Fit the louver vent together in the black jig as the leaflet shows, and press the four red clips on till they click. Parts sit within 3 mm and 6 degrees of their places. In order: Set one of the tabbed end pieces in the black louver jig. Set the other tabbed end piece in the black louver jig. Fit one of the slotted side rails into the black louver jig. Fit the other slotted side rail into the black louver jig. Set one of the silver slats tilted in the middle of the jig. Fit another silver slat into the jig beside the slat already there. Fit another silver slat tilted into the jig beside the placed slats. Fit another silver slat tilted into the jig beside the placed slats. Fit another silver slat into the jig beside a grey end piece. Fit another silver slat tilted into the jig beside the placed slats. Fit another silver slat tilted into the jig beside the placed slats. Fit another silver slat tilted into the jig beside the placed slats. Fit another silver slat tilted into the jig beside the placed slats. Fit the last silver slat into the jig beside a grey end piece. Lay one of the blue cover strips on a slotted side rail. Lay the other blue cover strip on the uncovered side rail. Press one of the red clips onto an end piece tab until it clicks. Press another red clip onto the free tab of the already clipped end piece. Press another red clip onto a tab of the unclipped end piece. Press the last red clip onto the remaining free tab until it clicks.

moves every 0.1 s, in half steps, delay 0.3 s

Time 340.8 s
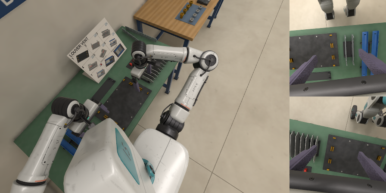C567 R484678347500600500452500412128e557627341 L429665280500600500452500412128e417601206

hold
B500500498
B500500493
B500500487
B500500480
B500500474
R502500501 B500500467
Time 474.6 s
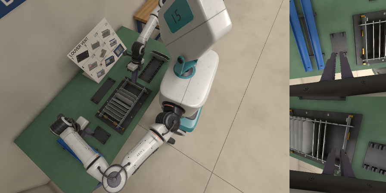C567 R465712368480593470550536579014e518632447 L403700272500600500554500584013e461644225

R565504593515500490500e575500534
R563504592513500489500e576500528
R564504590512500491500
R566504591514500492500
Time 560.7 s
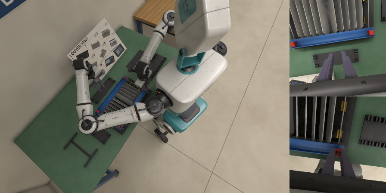C567 R483719354500600501553500584015e522631414 L408701348501600500446500416024e424652277

R500518500
R502522501
R502524501
R502526501
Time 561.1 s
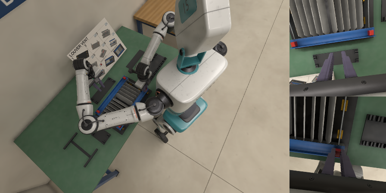C567 R483722353499600500554500584015e522632414 L409701348500600500446500416024e424652277

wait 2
R501522503
R501518503
R502514501
R502508501
R502504501
R502500501
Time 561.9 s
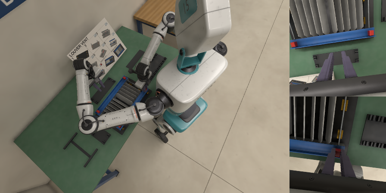C567 R483722353500600500554500584015e522633414 L409701348500600500446500416024e424652277

R500496500
R500492500
hold
hold
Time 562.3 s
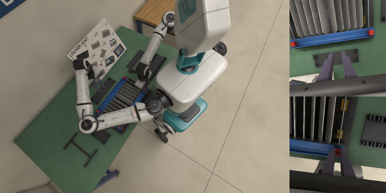C567 R483722353500600500553500585015e522633414 L408701348501600500446500416024e424652277

hold
R500498500
R500500500
R500502500
R499502502502500501510
R499500502502500501509
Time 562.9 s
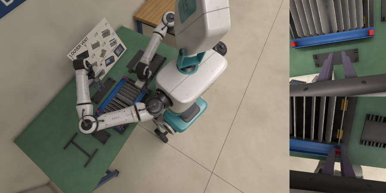C567 R483721353500600500553500585015e522633414 L408701348501600500446500416024e424652277

hold
hold
R500500500
hold
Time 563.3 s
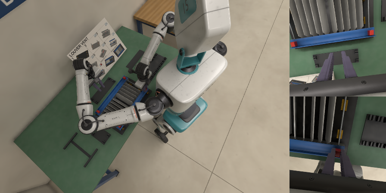C567 R483722354500600501553499585015e522633414 L408701348501600500446500416024e424652277

hold
hold
R500484500 L490498490500500500540
R500466504500500500540 L477494476500500500540
R496450520500500500540 L460488457500500500540
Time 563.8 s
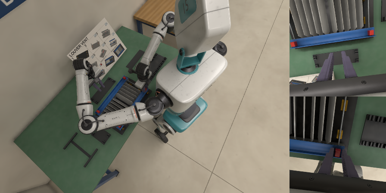C567 R483722354500600501553499585024e522632414 L408701348501600500446500416024e424652277

R491442541498500499540 L447486443500500500540
R484444562498500499540 L440486435500500500540
R482452579500500500524 L438486434499500502526
R480458585 L438484434
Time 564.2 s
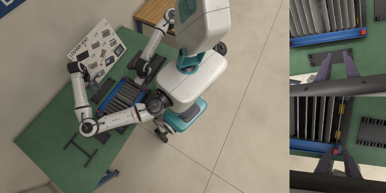C567 R482713357499600501553500585046e524629415 L402699341501600500446500416043e425652274

R479460587 L441484438
R479462587 L455490453
R481464581 L471494470
R484472562 L487496486
